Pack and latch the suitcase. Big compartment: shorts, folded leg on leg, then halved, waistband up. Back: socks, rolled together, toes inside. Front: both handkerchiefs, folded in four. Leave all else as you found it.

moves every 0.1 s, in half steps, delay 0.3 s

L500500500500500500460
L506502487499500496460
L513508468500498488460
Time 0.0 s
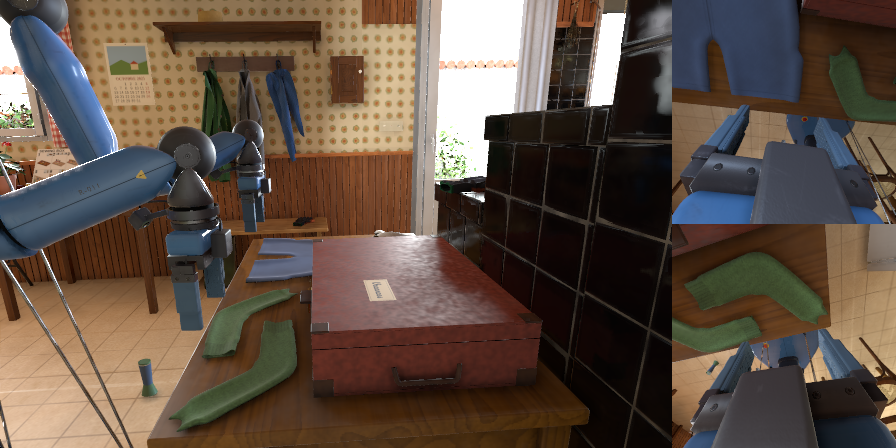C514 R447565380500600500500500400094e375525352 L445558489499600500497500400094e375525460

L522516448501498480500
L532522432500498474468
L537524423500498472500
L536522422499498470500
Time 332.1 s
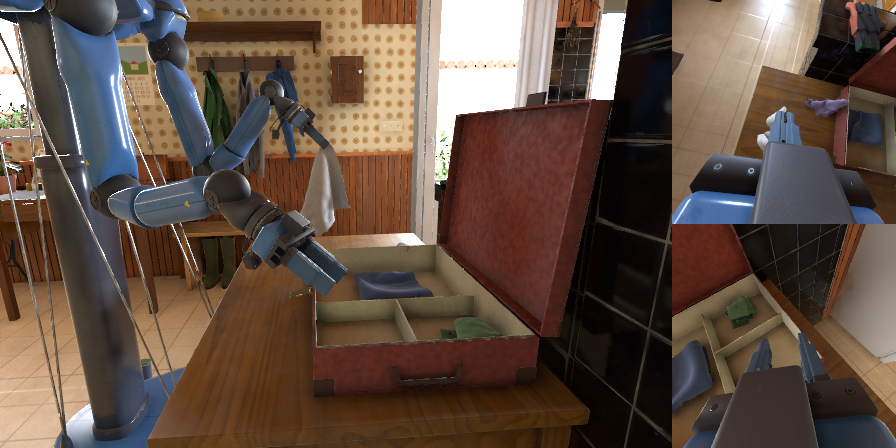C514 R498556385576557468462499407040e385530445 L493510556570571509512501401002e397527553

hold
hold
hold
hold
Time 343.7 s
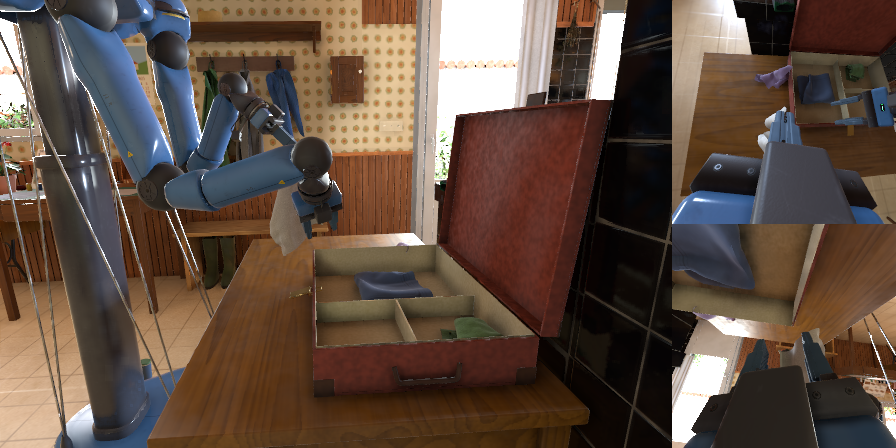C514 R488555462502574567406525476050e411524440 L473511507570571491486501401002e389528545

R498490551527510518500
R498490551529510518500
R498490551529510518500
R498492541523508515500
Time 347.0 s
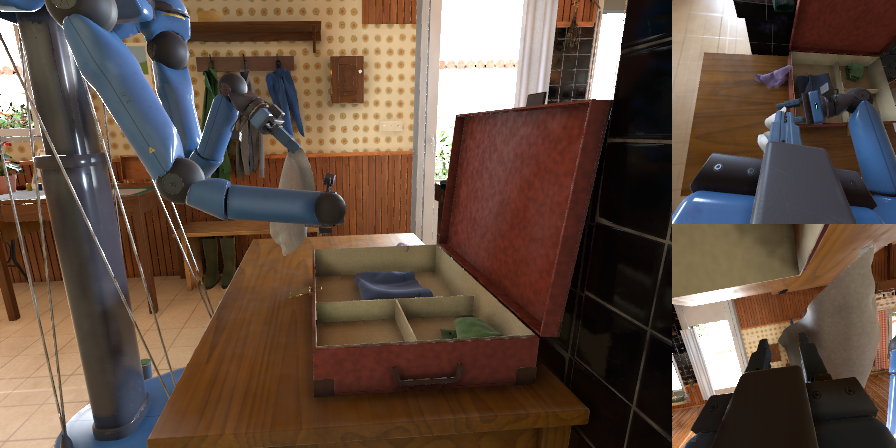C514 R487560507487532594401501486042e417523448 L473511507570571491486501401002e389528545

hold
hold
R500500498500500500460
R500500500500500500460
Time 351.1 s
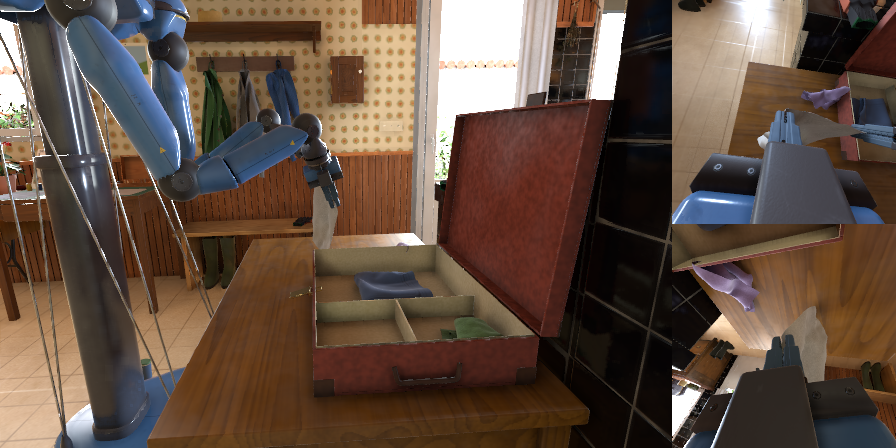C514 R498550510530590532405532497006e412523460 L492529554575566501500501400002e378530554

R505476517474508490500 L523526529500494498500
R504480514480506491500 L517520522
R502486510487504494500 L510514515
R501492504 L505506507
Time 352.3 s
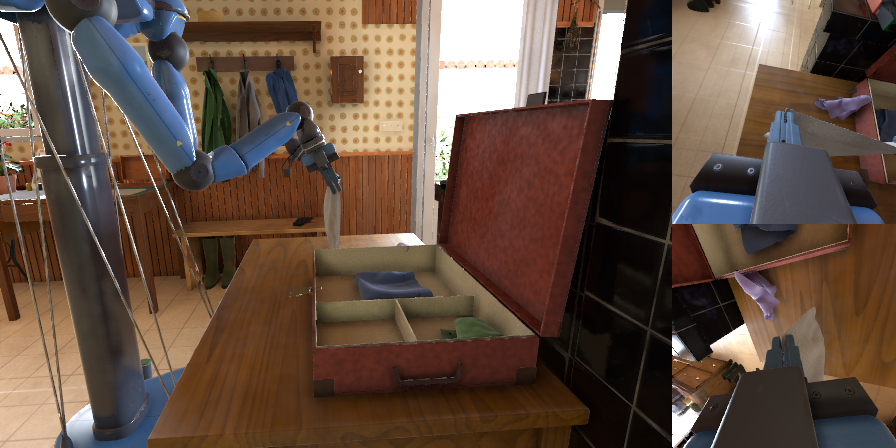C514 R500542515543590502410543495006e415519471 L500538564576565504504501400002e381530555

hold
hold
hold
hold
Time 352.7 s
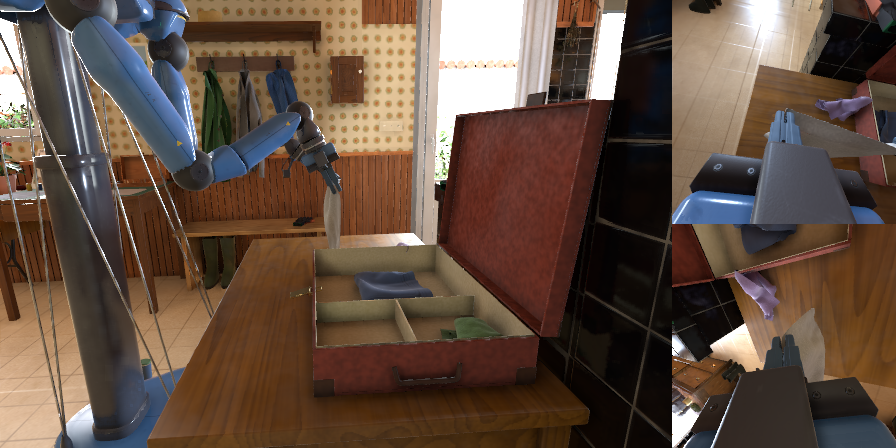C514 R500542515543590502410543495006e415519471 L500538564577564504504501400002e380530555

hold
hold
hold
hold
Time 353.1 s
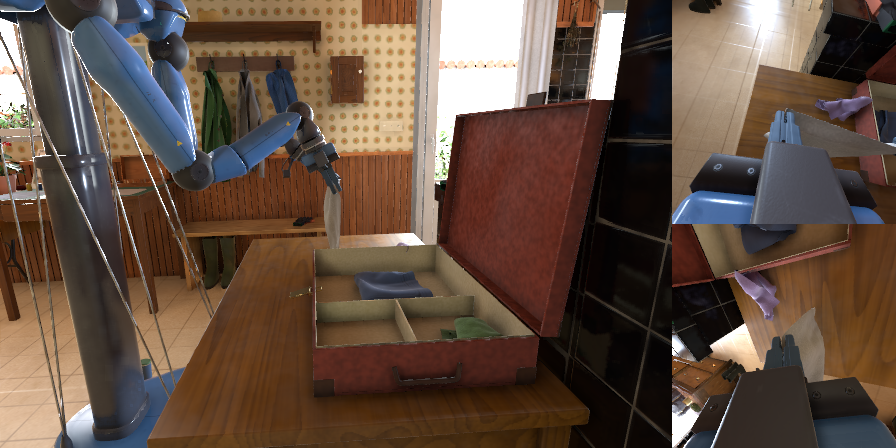C514 R500542515543590502410543495006e415519471 L500538564577564504504501400002e380530555

hold
hold
hold
hold
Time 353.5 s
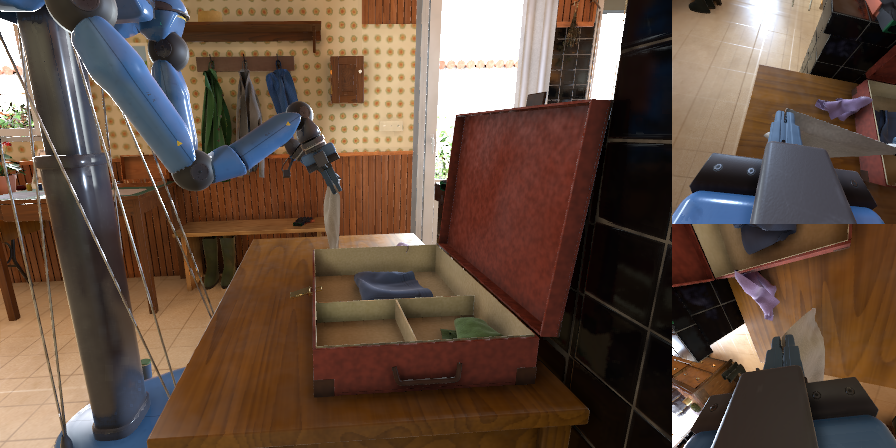C514 R500542515543590502410543495006e415519471 L500538564577564504504501400002e380530555

hold
hold
hold
hold
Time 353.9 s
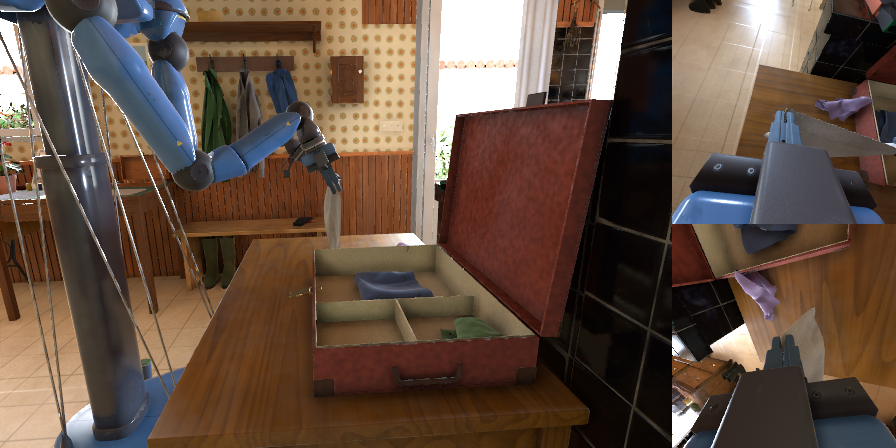C514 R500542515543590502410543495006e415519471 L500538564577564504504501400002e380530555

hold
hold
hold
hold
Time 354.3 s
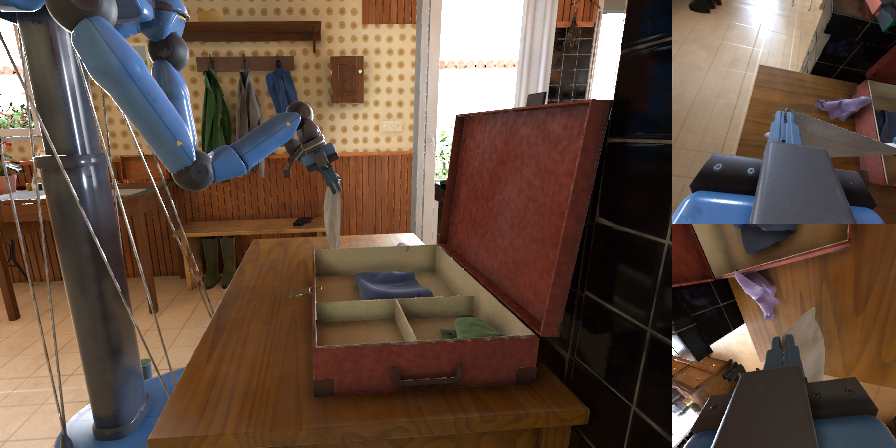C514 R500542515543590502410543495006e415519471 L500538564577564504504501400002e380530555

hold
hold
hold
hold
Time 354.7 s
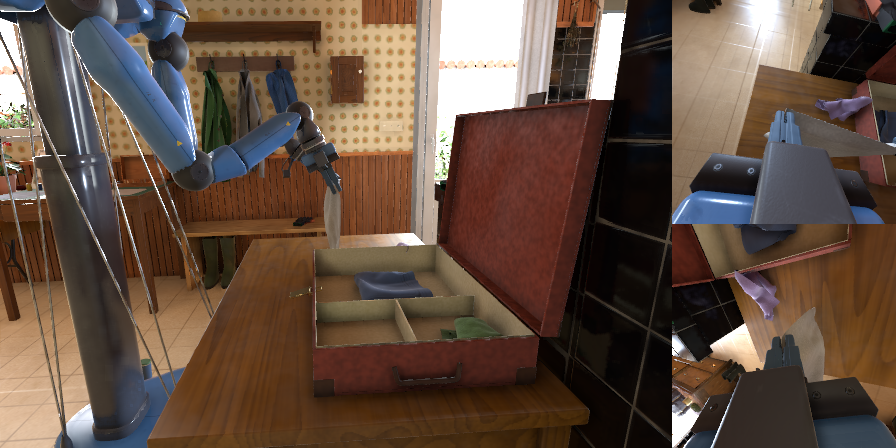C514 R500542515543590502410543495006e415519471 L500538564577564504504501400002e380530555

hold
hold
hold
hold
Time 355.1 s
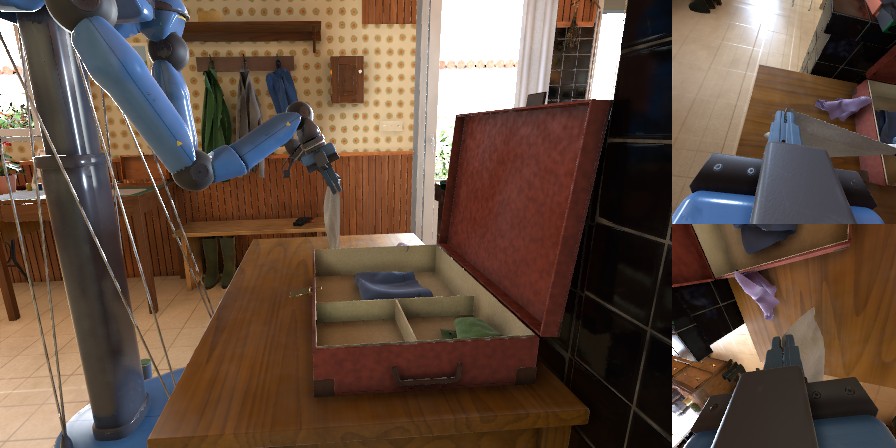C514 R500542515543590502410543495006e415519471 L500538564577564504504501400002e380530555

hold
hold
hold
hold
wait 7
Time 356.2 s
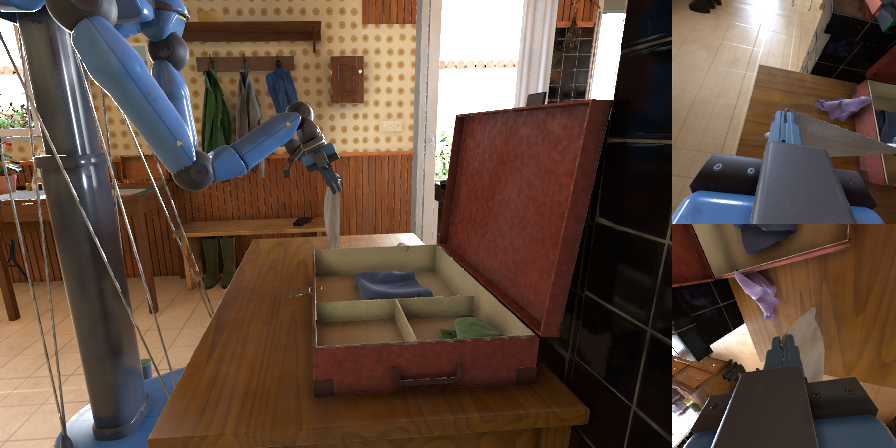C514 R500542515543590502410543495006e415519471 L500538564577564504504501400002e380530555

hold
hold
hold
hold
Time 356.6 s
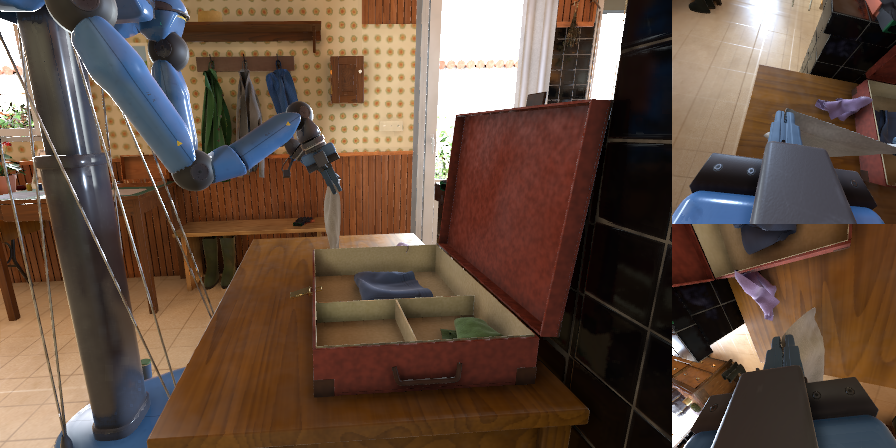C514 R500542515543590502410543495006e415519471 L500538564577564504504501400002e380530555

hold
hold
hold
hold
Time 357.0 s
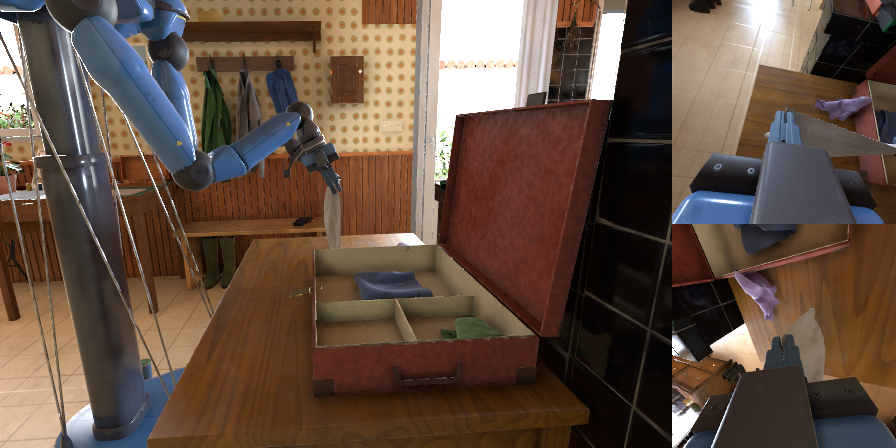C514 R500542515543590502410543495006e415519471 L500538564577564504504501400002e380530555

hold
hold
hold
hold
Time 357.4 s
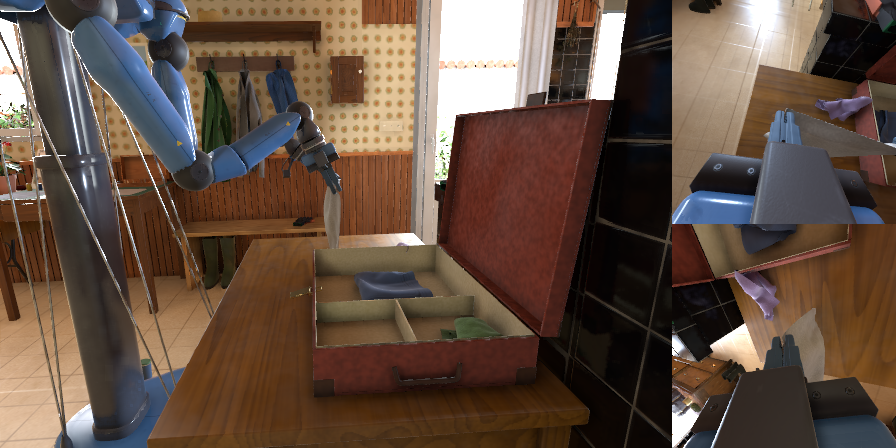C514 R500542515543590502410543495006e415519471 L500538564577564504504501400002e380530555

hold
hold
hold
hold
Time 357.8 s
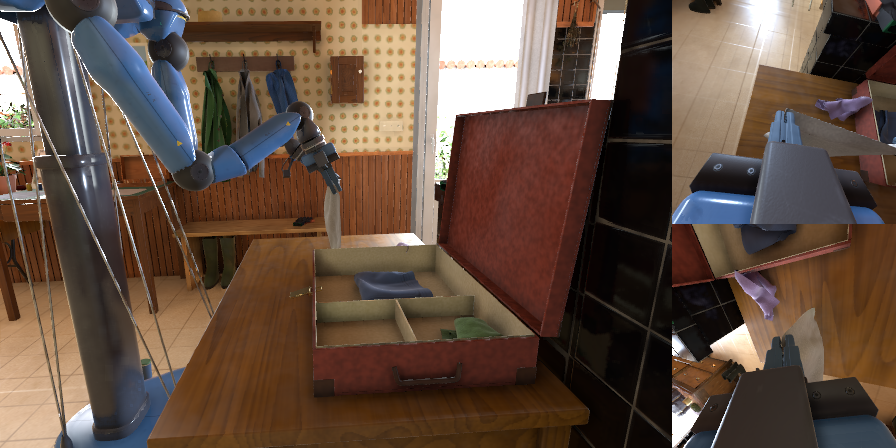C514 R500542515543590502410543495006e415519471 L500538564577564504504501400002e380530555

hold
hold
hold
hold
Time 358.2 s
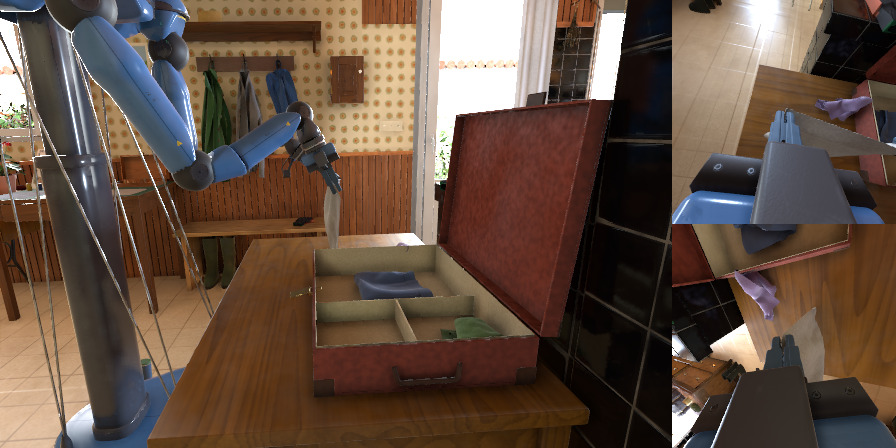C514 R500542515543590502410543495006e415519471 L500538564577564504504501400002e380530555

hold
hold
hold
hold
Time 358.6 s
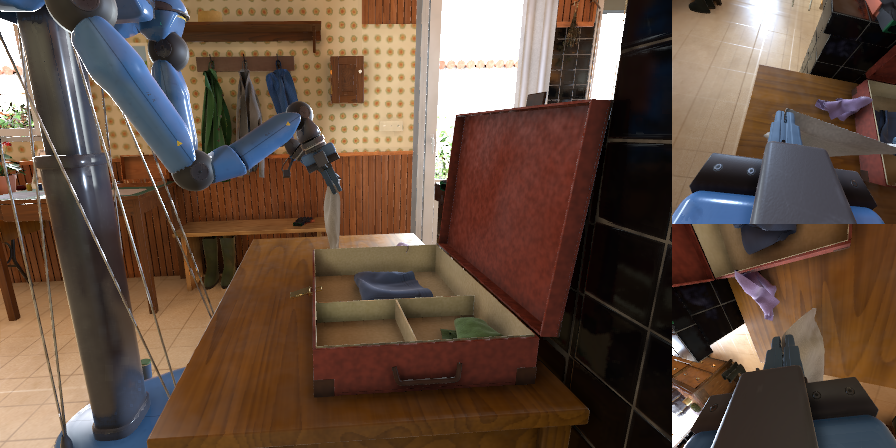C514 R500542515543590502410543495006e415519471 L500538564577564504504501400002e380530555

hold
hold
hold
hold
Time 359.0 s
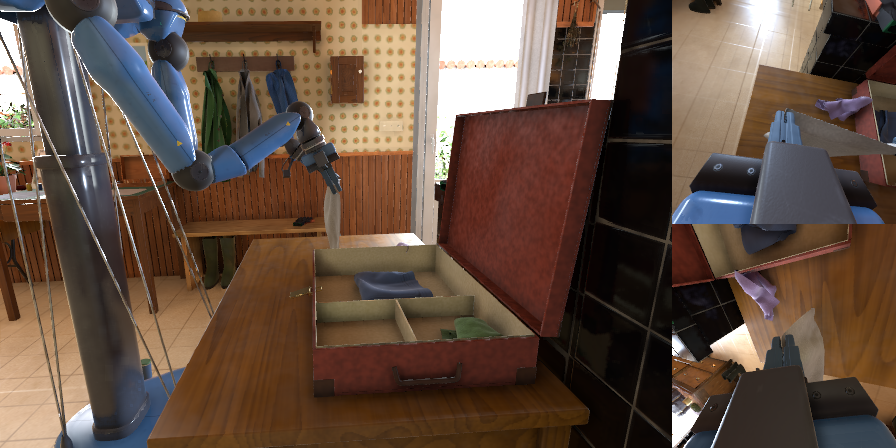C514 R500542515543590502410543495006e415519471 L500538564577564504504501400002e380530555

hold
R498512500499500504500 L498512500501500504500
R496524501499500506500 L496524501
R490530500499500508500 L490532502501500506500
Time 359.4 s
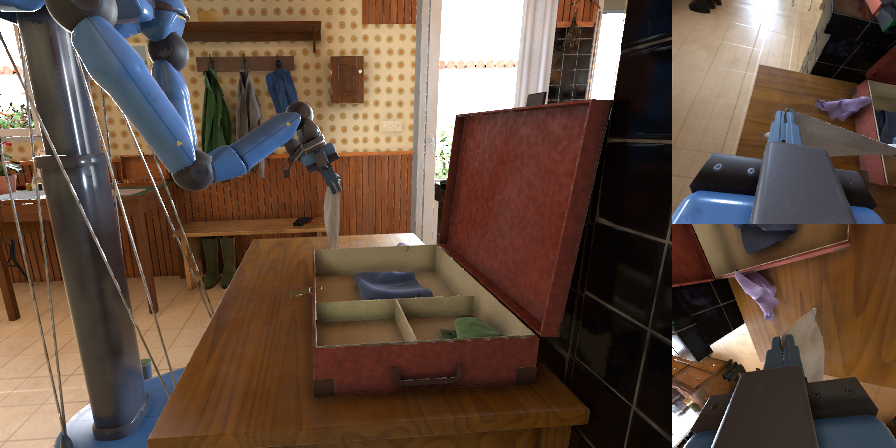C514 R500542515543590502410543495006e415519471 L500538564577564504504501400002e380530555

R480532499501500508500 L482534501499500506500
R471530498501500506500 L472532500499500506500
R465528497499500506500 L464530500501500506500
R463528498499500506500 L461528498501500506500
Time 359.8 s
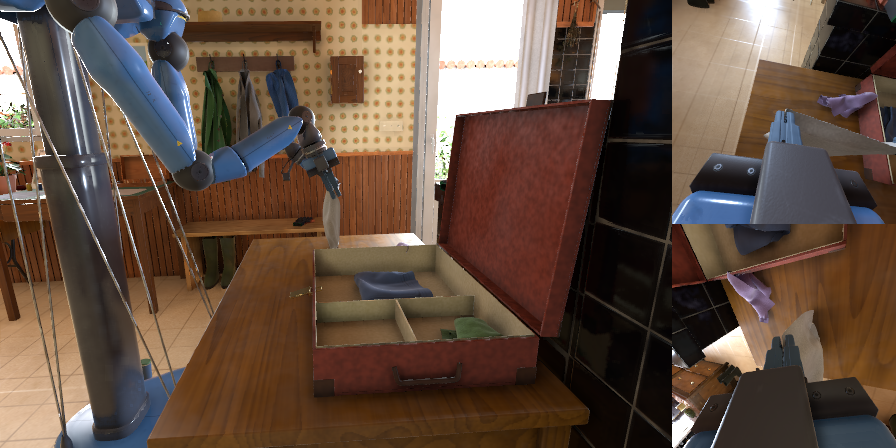C514 R499547515539592501408539494006e415519471 L499543564574567504504501400002e379530555

R464530500501500506500 L465528497501500504500
R464530500501500506500 L467532499499500506500
R465532499499500506500 L467534499499500506500
R465532499499500506500 L467532499501500506500
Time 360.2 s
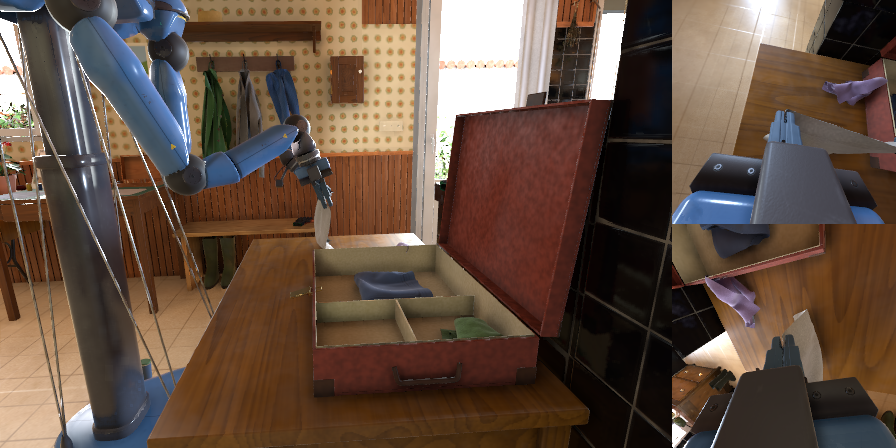C514 R492553515534594501406534494006e411522469 L492550563571570504504501400002e373530554

R465532499501500508500 L465532499501500506500
R465532499501500508500 L467532499499498508500
R467532497499500508500 L469534499499498508500
R469532497499498508500 L469536499499500508500
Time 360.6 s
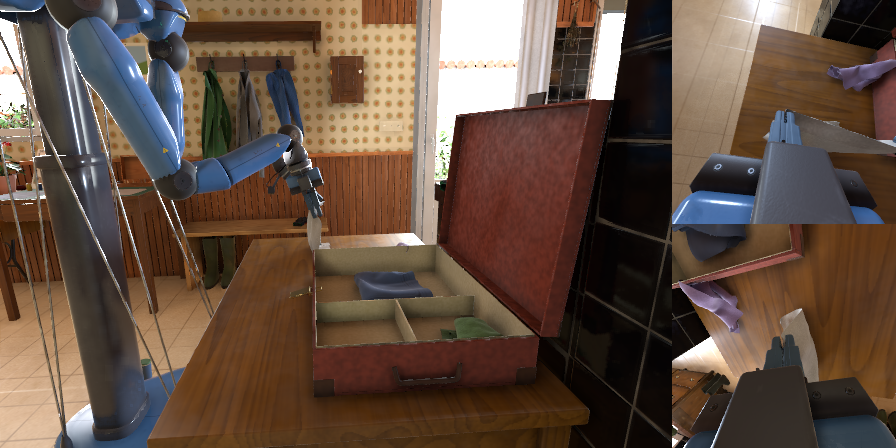C514 R484561515530595501405530494006e406524466 L484557563568573503504501400002e366529553

R471532498499498508500 L471534498499500508500
R478526499499500506500 L478526499501500506500
R484518498501500504500 L484518498501500504500
L492508499
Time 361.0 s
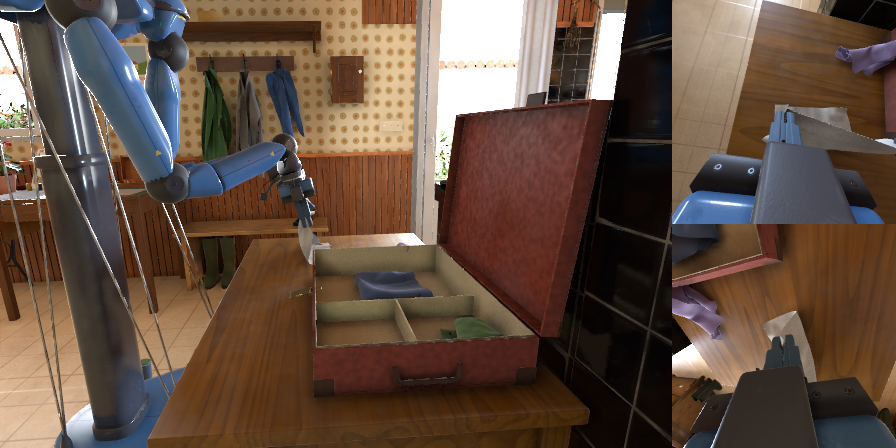C514 R477568514524597501403524494006e402526464 L477564562564577503504501400002e361528553

L498502500
R500500500
hold
hold
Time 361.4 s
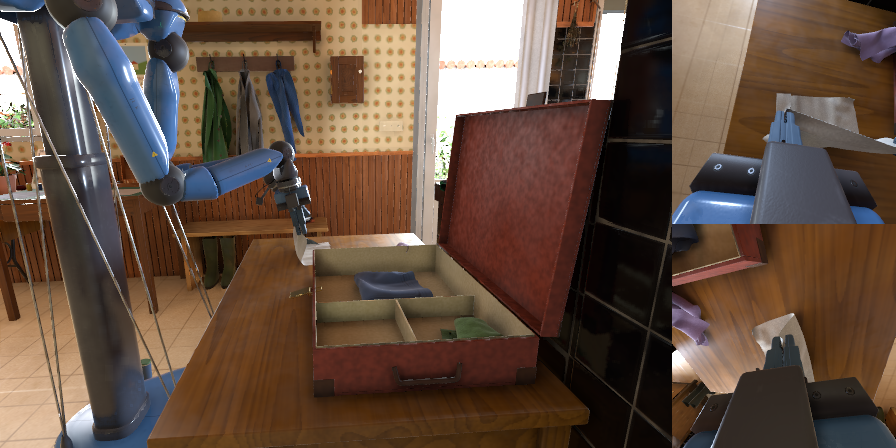C514 R473572514521598501402521494006e401526463 L474569562561579503504501400002e358528553

hold
hold
R500498500 L500498502
hold
